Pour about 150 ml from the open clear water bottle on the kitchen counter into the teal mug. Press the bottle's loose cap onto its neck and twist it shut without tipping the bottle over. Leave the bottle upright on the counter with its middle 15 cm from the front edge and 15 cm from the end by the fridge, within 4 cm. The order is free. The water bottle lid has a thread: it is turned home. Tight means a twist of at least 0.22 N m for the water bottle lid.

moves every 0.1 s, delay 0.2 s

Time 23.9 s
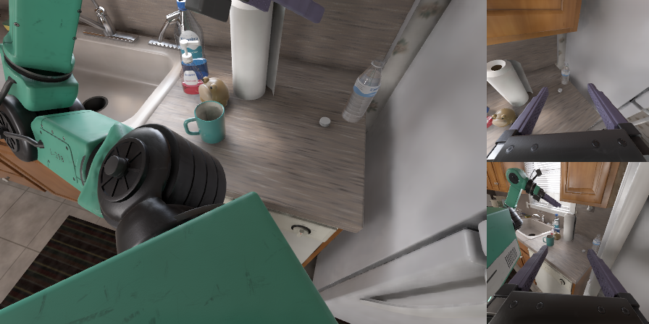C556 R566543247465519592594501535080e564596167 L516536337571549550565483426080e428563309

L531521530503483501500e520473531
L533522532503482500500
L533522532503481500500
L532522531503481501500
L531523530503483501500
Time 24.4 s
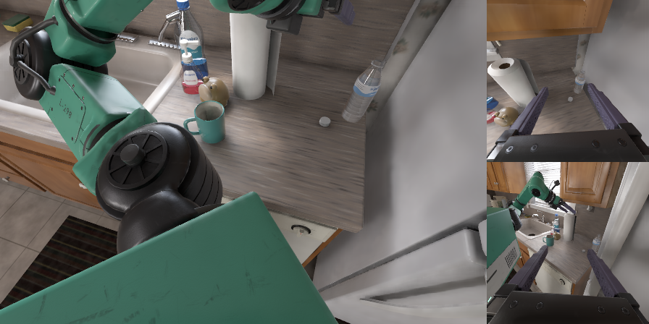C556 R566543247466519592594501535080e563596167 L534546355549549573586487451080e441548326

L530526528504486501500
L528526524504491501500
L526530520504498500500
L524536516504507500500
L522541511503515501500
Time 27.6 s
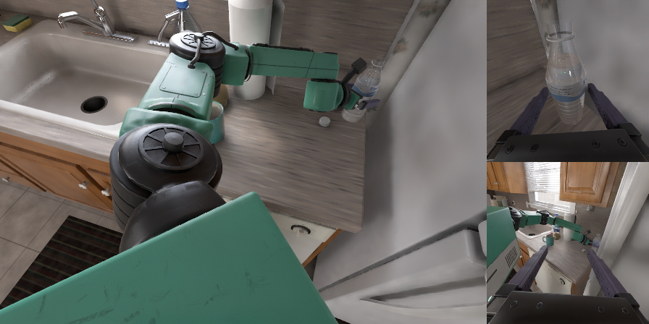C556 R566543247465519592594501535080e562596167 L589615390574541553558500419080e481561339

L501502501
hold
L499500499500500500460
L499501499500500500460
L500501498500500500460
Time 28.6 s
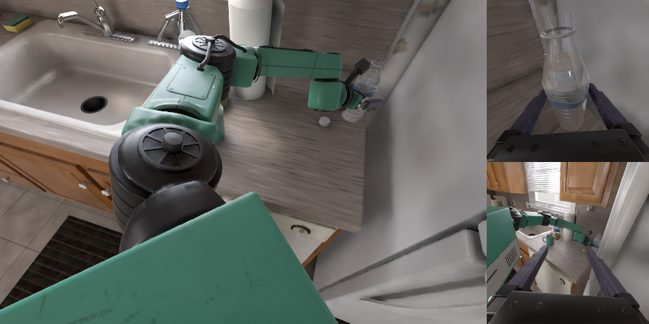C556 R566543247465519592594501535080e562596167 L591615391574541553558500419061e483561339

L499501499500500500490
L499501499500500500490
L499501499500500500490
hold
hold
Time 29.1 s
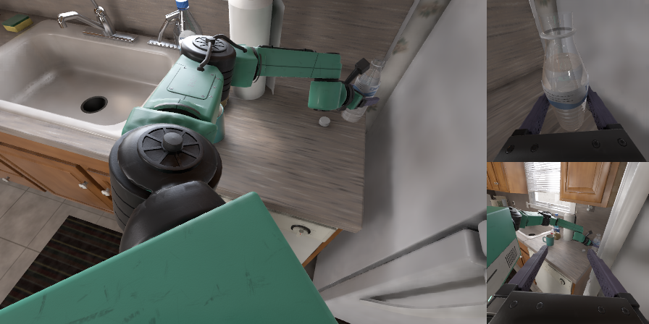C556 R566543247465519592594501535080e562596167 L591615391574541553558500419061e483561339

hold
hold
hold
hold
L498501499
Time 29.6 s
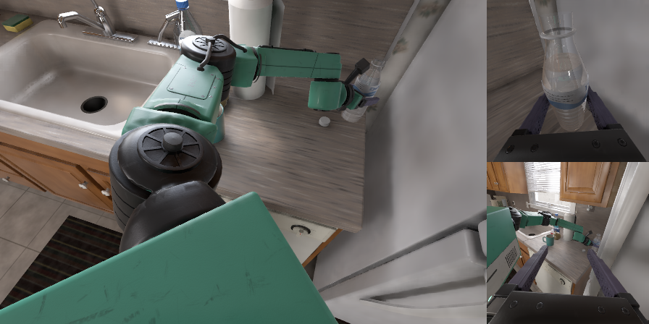C556 R566543247465519592594501535080e562596167 L591615391574541553558500419061e483561339

L498502498
R499501499
hold
hold
L498499498
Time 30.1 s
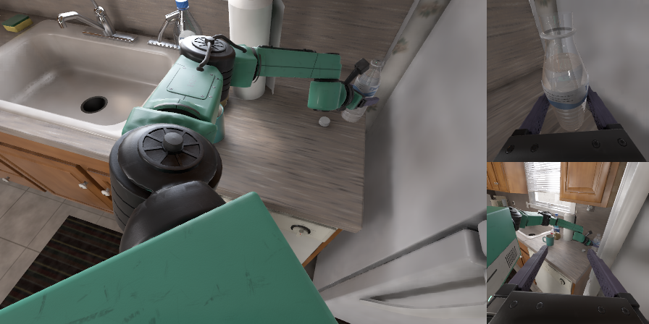C556 R566543247465519592594501535080e562596167 L590615391574541553558500419061e483561339

L498495498
L497487497
L496477495
L493470494
L491464492500500499500
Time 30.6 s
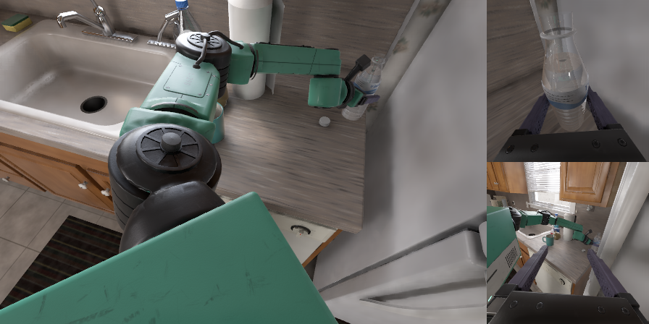C556 R565543246465519592594501535080e562596166 L589611390574542553559500419061e480559339

L486466489499500498500
L481473486497501497500
L475483483495501496500
L470491481494501496500
L465498478492501495500
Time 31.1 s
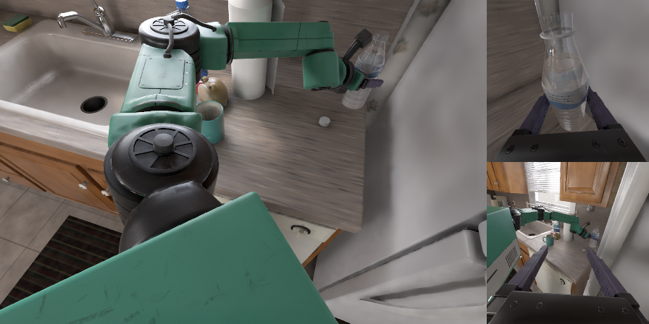C556 R566543247465519592594501535080e562596166 L580596385575541551558494419061e466553338

L461504476491502495500
L460507475491502495500
L460507475490501494500
L462508475490501494500
L463508476491502495500
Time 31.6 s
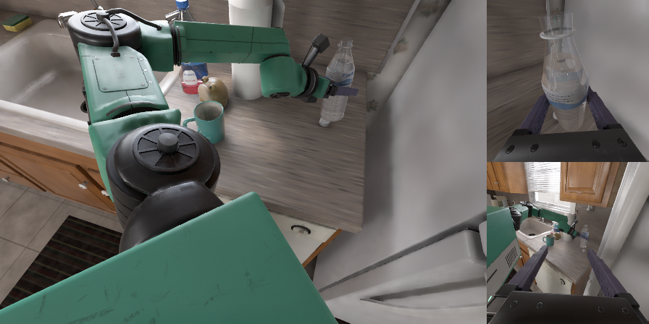C556 R566543247465519592594501535080e562596166 L562598374580542543555478420061e450549332

L462507477491502495500
L462506476491501494500
L462507473491501495500
L461507474491502495500
L460508474490502494500
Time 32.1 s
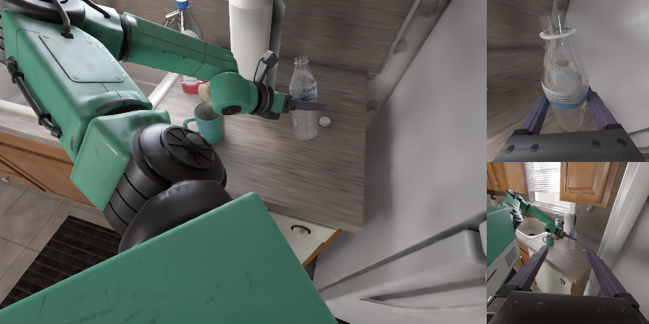C556 R566543247465519592594501535080e563596166 L541601363585540534550458425061e438535321

L459508475490502494500
L459508476490502495500e498484487
L460507476490502495500
L460507476490501495500
L461508476491501495500
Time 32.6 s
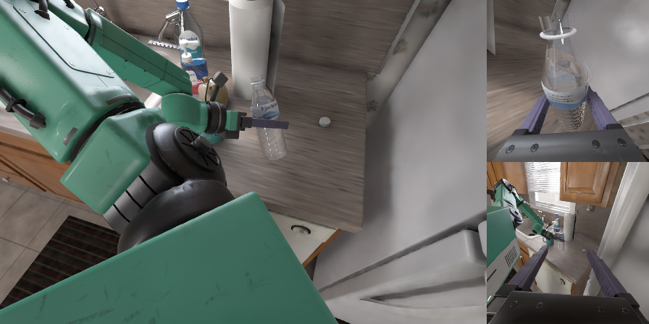C556 R566544247465519592594501535080e562597166 L517606349590536524542438434061e437522312

L466506479492501495500
L472505483493501496500e499499497
L480504488495501498500e499499497
L488506491497501499500e500501500
L494504494498501499500
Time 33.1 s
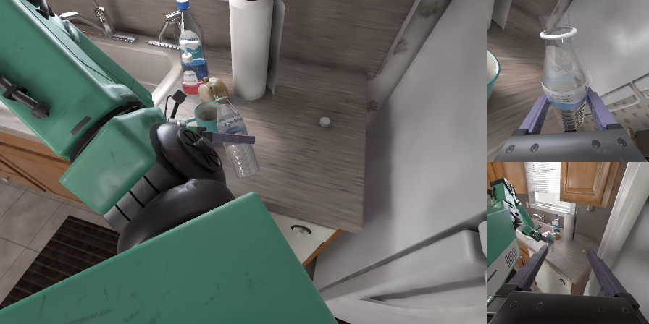C556 R566543247465519592594501535080e564596167 L500608339593532518537427442061e437520311

hold
hold
hold
hold
L499504498
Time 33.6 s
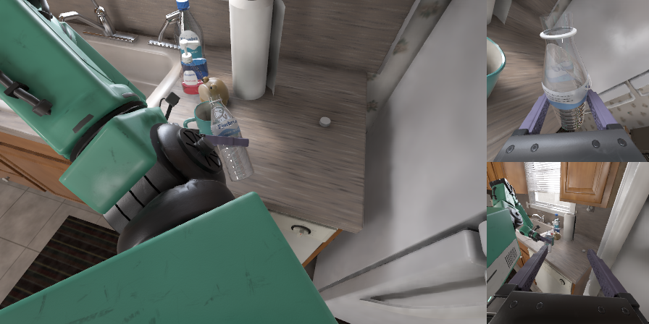C556 R566543247465519592594501535080e563596167 L499608338593532517536426443061e437520311

L500506498
hold
hold
hold
L500505497498500499500
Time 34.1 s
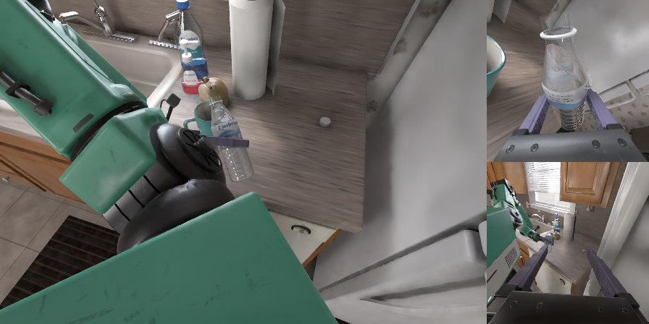C556 R566543247465519592594501535080e563596167 L499609338593532517536426443061e437521311

L501506496495500497500
L499508500492500496500
L497509504491500495500
L496511506489500495500
L495510507488500495500
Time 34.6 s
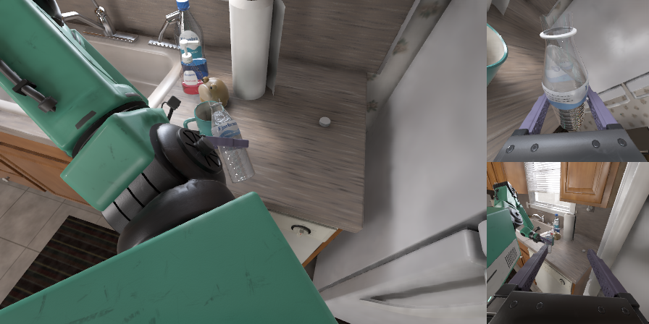C556 R566543247465519592594501535080e563596167 L499611339595528513531418452061e437525315

L496504505489500495500
L499498501490499495500
L500496497491499495500
L501495496491500495500e498501498
L500494496492500496500
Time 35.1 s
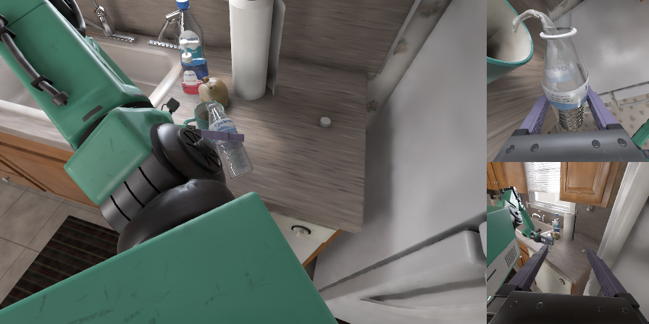C556 R566544247465519592594501535080e563596166 L498612341597521508522407470061e439530320

L500494497493500496500
L500496497493500496500
L501498497493500496500
L500498498494500497500
L500499498494500497500
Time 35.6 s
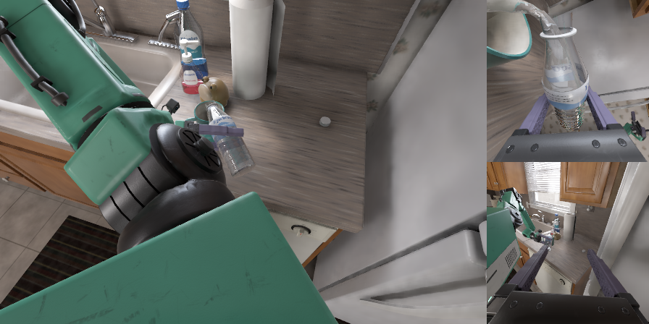C556 R566543247465519592594501535080e564596167 L498607340599514506515402484061e439530319

L500499498495500497500
L499499498495500498500
L499499498495500498500
L500499499496500498500
L500500499497500498500
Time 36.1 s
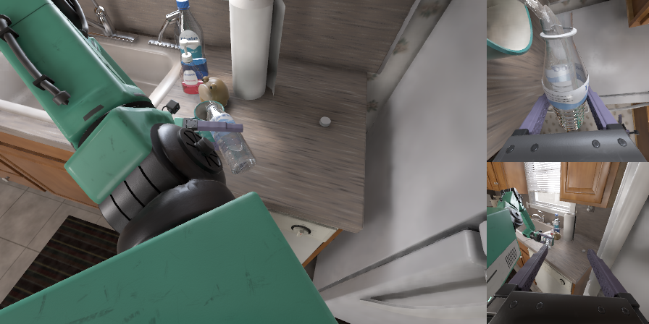C556 R566543247465519592594501535080e564596167 L498605340599510504511401495061e439530320

L500501498497500498500
L499501498
L499501499498500499500
hold
hold
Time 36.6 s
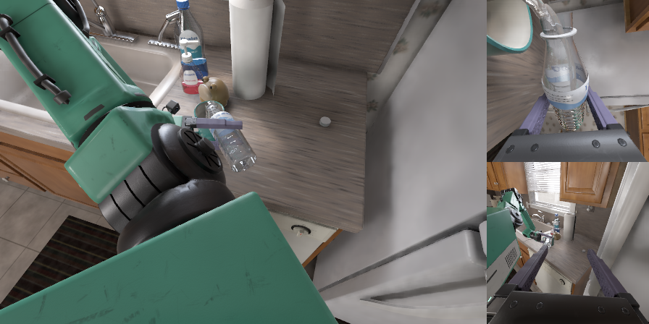C556 R566543247465519592594501535080e564596167 L498603340600508504508400500061e440530320

hold
hold
hold
hold
hold
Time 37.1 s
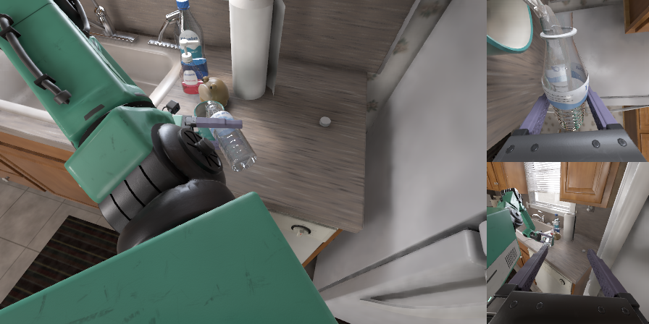C556 R566543247465519592594501535080e564596167 L498603340600508504508400501061e440530320

hold
hold
hold
L500505498502500501500
L500508498505500502500
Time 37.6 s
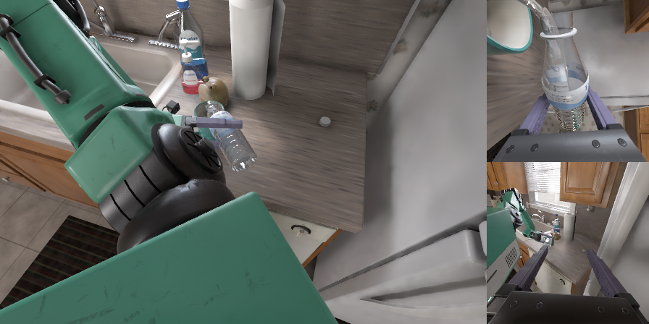C556 R566543247465519592594501535080e564596167 L498603340600508504508400501061e440530320

R496505501500499500500 L499511499510500504500
R490506504500497500500 L499514500514500507500
R483508509501495500500 L499516499518500509500
R476509514501494500500 L499516499520500510500e495495493
R468511519501491500500 L499513498520500510500e494492490
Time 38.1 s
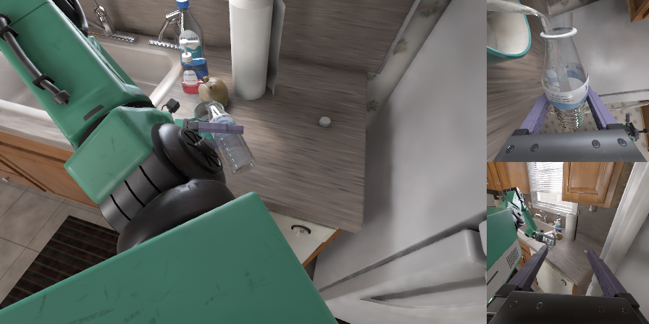C556 R563543249463519591593501538080e564596167 L498607340599515506516403483061e439529320

R463512522501489500500 L500509496521500510500e495489488
R462514525501490500500 L501504494521500510500
R464516527501492500500 L503500493521501510500
R471519529 L507498492520502510500
R480521532500500500500 L512494493519502508500
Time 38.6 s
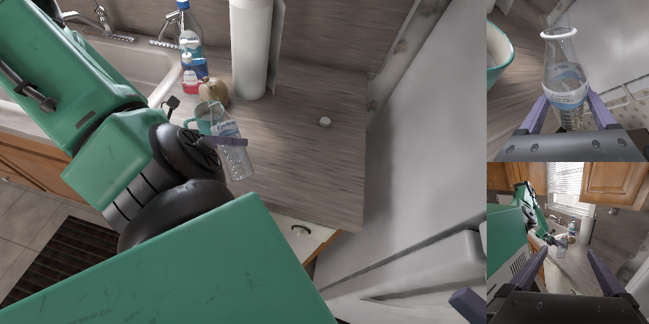C556 R543549263447518583584500554080e563599176 L499611339593532517536426443061e436523312

R491524534500506500500 L520491496519504507500
R499528536501512500500e486510507 L530490498518507506500e496494489
R504531538501515500500e482511506 L539489501517509504500
R507532539501517500500 L544489503516511503500
R509533540500518500500 L546489503515511504500
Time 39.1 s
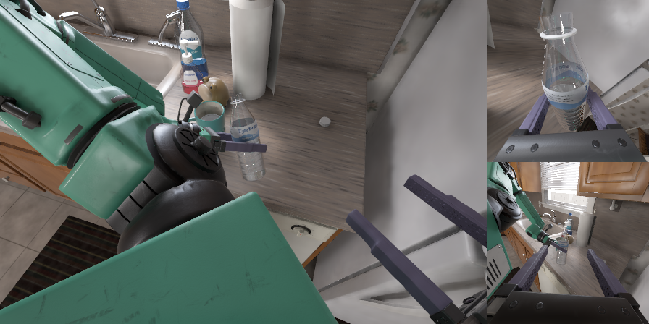C556 R538563284458517589590500543080e557605180 L513607338591537520536456418061e434520307

R509534539500518500500 L547491504515511504500
R509535537500517500500 L547491503516511503500
R508530535500516500500 L546488504516511503500
R507526529500514500500 L542489503514509503500
R505521522500512500500 L535491502512508502500
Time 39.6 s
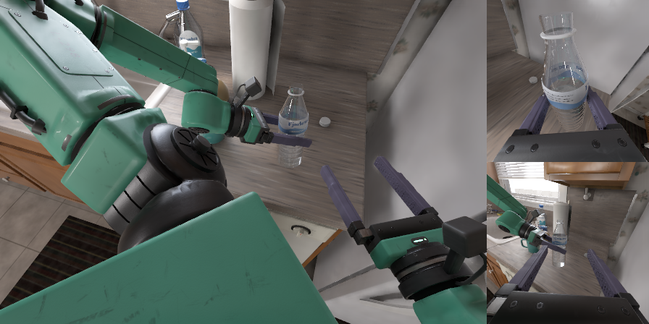C556 R543579306487517598599500513080e546610186 L539601341591539512519485403061e439525316

R504516514500508500500 L525493500508506501500
R503510508500505500500 L515495499505503501500
R501505503 L507497499
hold
hold
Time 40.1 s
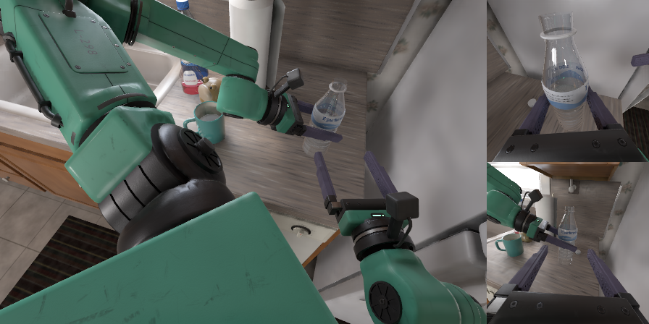C556 R544586314500517599600500500080e540611190 L551598342591541509510499401061e443527322

hold
hold
R500501498
R500501497 L499498498501501500500
hold
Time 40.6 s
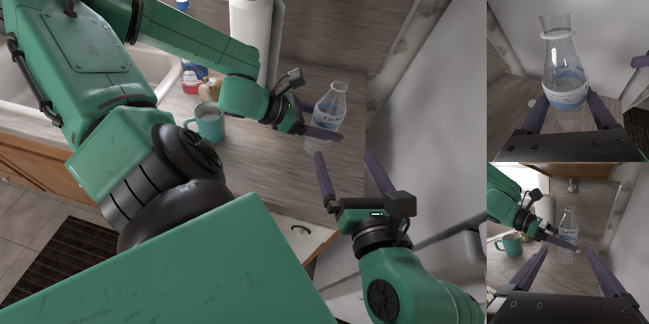C556 R544586314500517599600500500080e540612191 L551598342591541509510499401061e444527322

R499501497
hold
hold
hold
L499503498
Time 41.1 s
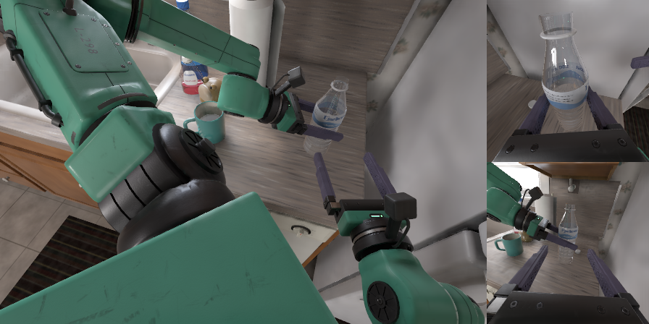C556 R544586313500517599600500500080e540612190 L551597342591541509509500400061e444526322

L499507498
L499513498
L499519498e497519505
L499525499e497523506
L499526499500499500500e501521507
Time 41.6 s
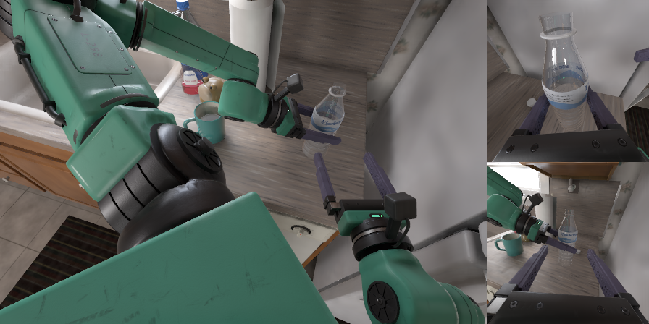C556 R544586313500517599600500500080e539612190 L551602342591541509509500400061e444529324

L499524497
L499520497
L499514497
L499509497
L499505498
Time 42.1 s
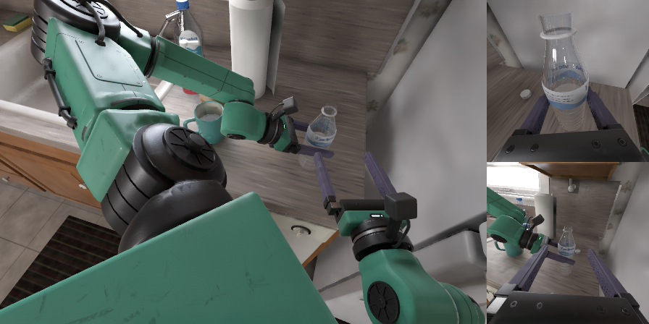C556 R544586313500517599600500500080e539612190 L551615342591541509510500400061e445542328

L500503498
hold
hold
hold
L499503498500500500519
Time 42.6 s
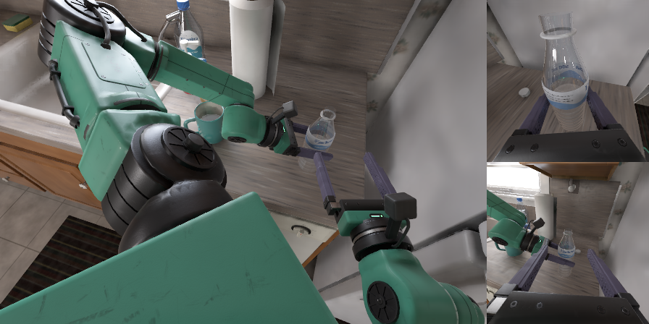C556 R544586313500517599600500500080e540612190 L551616342591541509510500400061e445543328

hold
hold
hold
L497499498
L492498497
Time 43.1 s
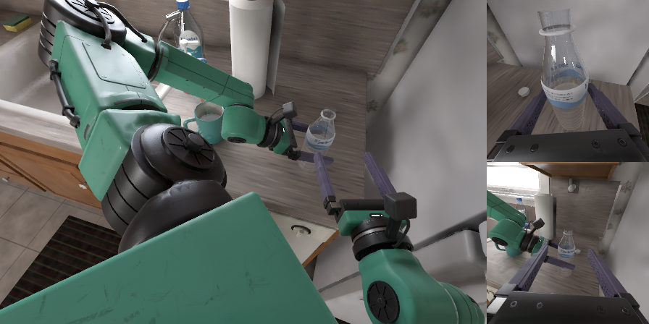C556 R544586313500517599600500500080e540612190 L551616342591541509510500400080e445543328

R500502500 L483495496
R500505504 L472492495
R499510511 L465491496
R499516518 L461490499499498500500
R499521525 L465493507497494501500e489476478
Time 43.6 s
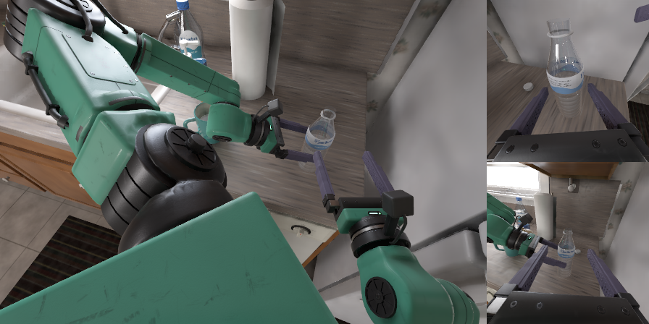C556 R545588315500517599600500500080e540612191 L542613341591541509510500401080e441537324

R499524529 L475498518495488502500e492485484
R500525530 L487503531492482504500e496495493
R501523529 L495509542490476505500e497505500
R500520525 L500511544490474505500e497515504
R500515519500501499500 L501511539491477505500e494523503
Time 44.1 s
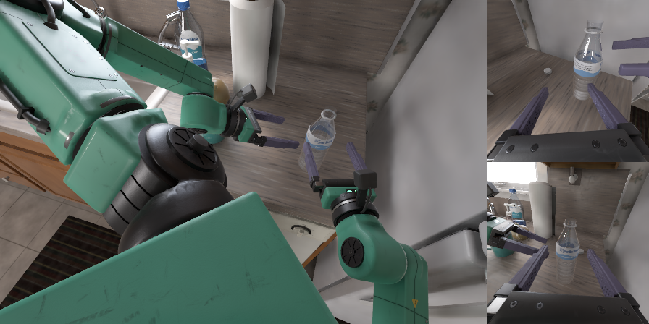C556 R544600331500517599600500500080e542610201 L528612352585547525532492406080e437528316

R500511514 L501510535492479505500e489534500
R499510513 L501511536491477505500e493542503
R500509513 L502512539489474506500e507538514
R501508511 L506510539489471506500e521524524
R501506507500500501460 L512508532489470507494e534513529
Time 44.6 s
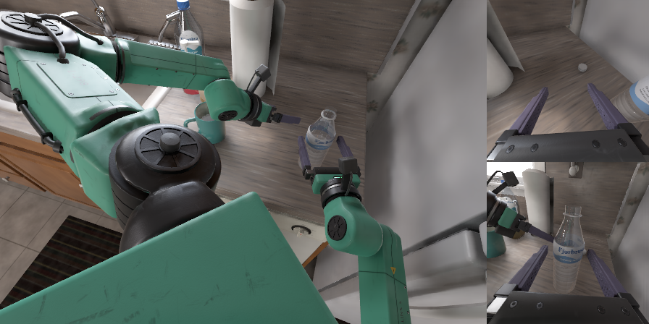C556 R545607342501517599600499499080e545607211 L530618376560563550574480436080e436548321

R501503503500500500460 L520504519489470507500
R500501500500500500460 L526499507489470507489
R499500498500500500460 L530496498489471506500
R499500498501500500490 L533496493489471506496
R499500498501500500490 L534496491489471507500e575495515
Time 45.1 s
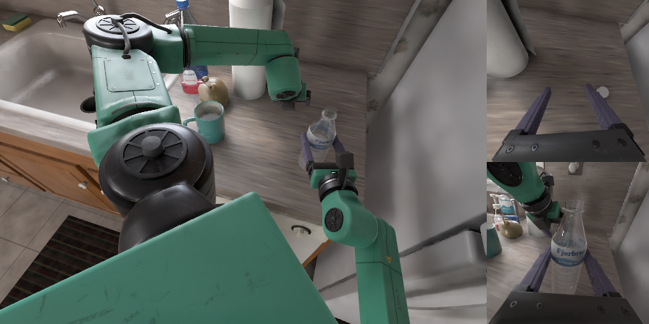C556 R544608344501517598600500499060e544606212 L540620385521580556598482489069e460552336

R500500499500499500490 L535495491489471507496e577495504
L532495491491474506500
L528497490491477505500
R499500498 L520497493493483503500
L513498495496489502500
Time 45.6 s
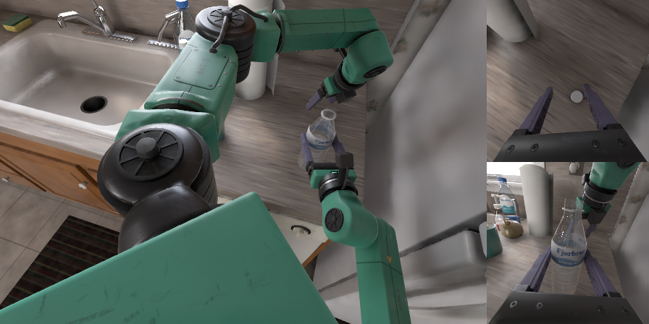C556 R544608344500517599600500500060e545605212 L556618382488590542593495537061e491551339

L505499497499494501500
L501500498500498500503
hold
L499500499501501500496
hold
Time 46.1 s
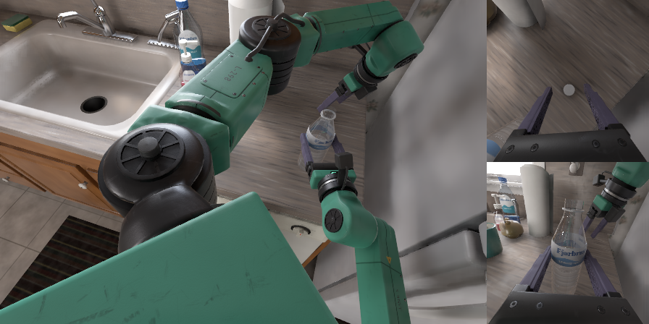C556 R544608344500517599600499500060e545605212 L562617380479592534586501551064e507552333

hold
hold
hold
hold
L499499498
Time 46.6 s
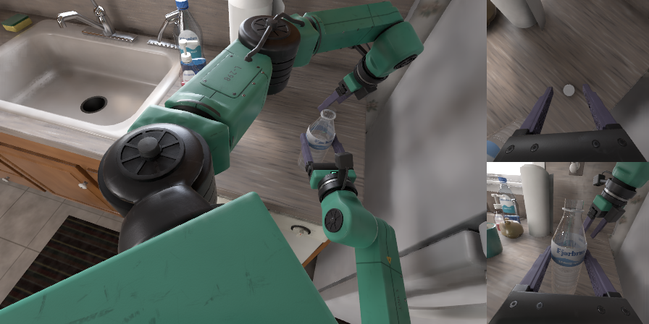C556 R544608344500517599600499500060e545605212 L561617381479592535586500551060e507552333

R498499499
hold
hold
L499503498500500500503
L499508498500500500495
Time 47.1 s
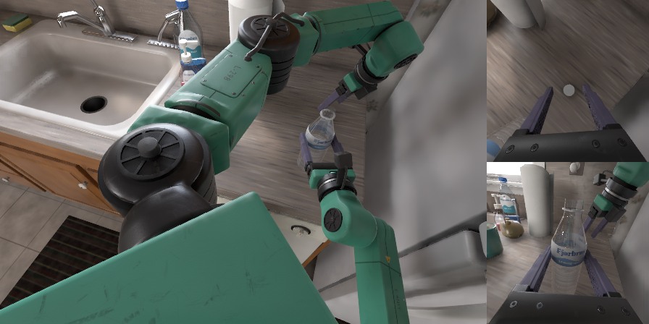C556 R544608344500517598600500500060e544605212 L561617380479592535586500551060e507552333

L499515497
R500500498 L499521497500500500490
L499524497
L499524498
L499519498
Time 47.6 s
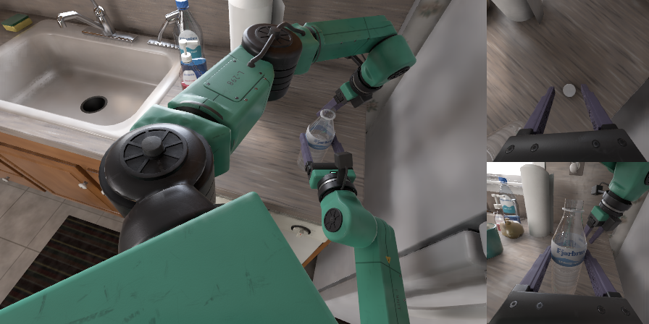C556 R544608344500517599600500500060e544605212 L561625380479592534586501551053e508554333

L499513498
L500508498
L500505498
hold
L499500498
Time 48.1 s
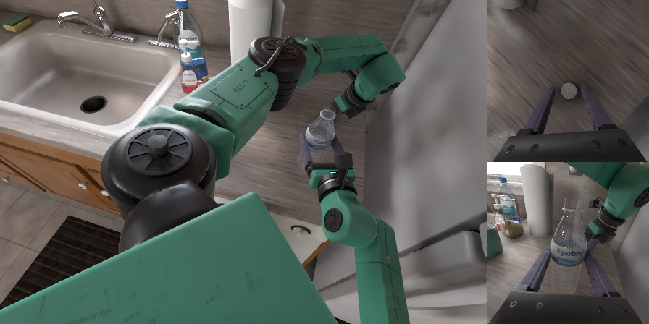C556 R544608344500517599600500500060e544605212 L561633380479592534586501551053e510559331

L499500498501500499460
L499500498501500499460
L499500498500500500460
L499499499500500500460
L499500498500500500490
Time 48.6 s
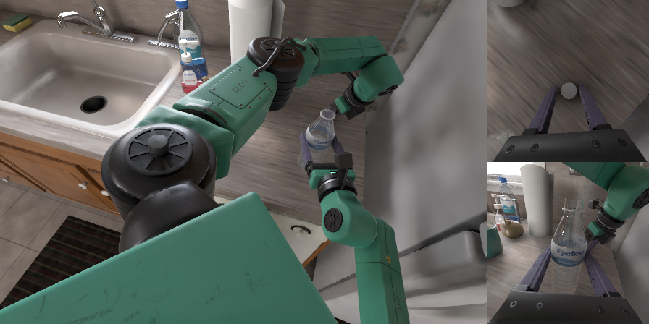C556 R544608344500517599600500500060e545605212 L561633380480592535586500551030e510559331

L499500498500500500490
L499500498500500500490
hold
hold
hold
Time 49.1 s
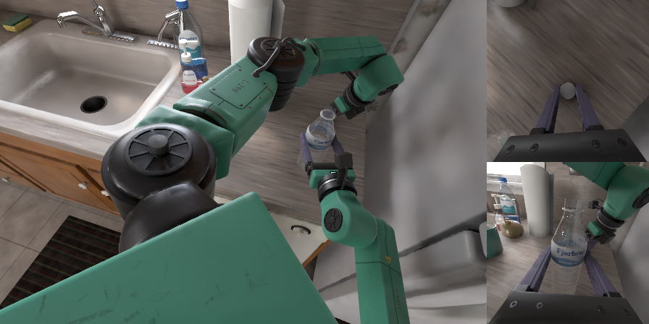C556 R544608344500517599600500500060e544605212 L561633380480592534586500551030e509559332

hold
L500494498
L500486497500501500500
L499475494501505499500
L498466490501510498500
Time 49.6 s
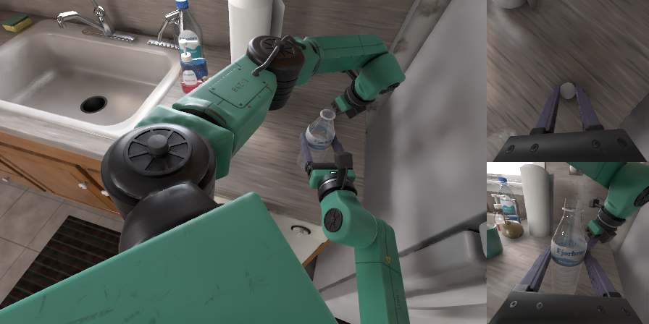C556 R544608344500517599600500500060e544605212 L562631380480592535587500550030e509557332

L497458485502516497500
L498452481502520496500
L498450478502523496500
L499451476502525496500
L499452476503525496500
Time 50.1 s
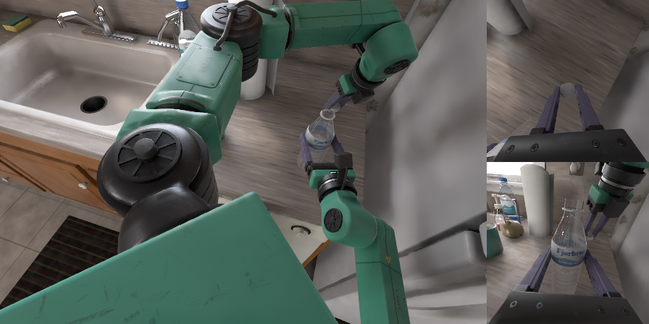C556 R544608344500517599600500500060e545605212 L561607372499591542598492520030e490548339

L497453475502525497500
L492458472502526499500
L486464469501526502500
L478473466500524506500
L474482465500523509500
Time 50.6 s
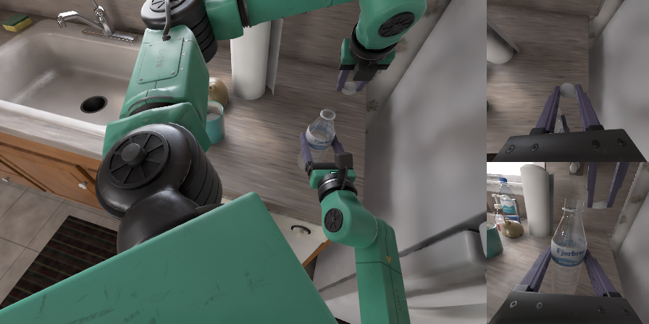C556 R544608344500517599600500500060e545605212 L558583358523588540595488472030e473544339

L476491470500519509500
L480499477500514508500
L488504486500508505500
L494507493499504502500
L497507496499501501500
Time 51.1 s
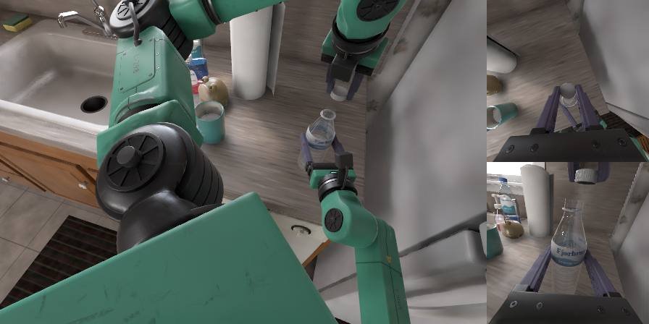C556 R544608344500517599600500500060e545605213 L547579345523591534583500444030e466545338

L499505498
hold
hold
hold
hold
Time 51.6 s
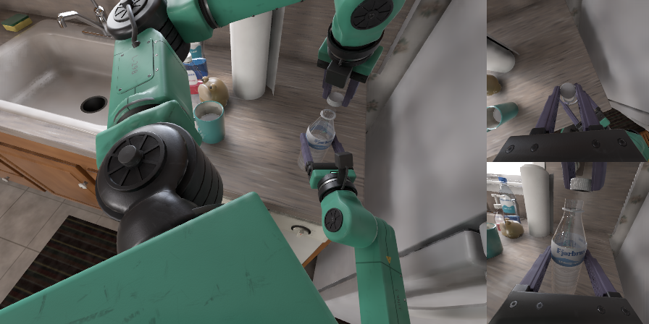C556 R544608344500517599600500500060e545605212 L547581345523592533583500444030e465546337

L499500498
hold
hold
L498501496
L497502495
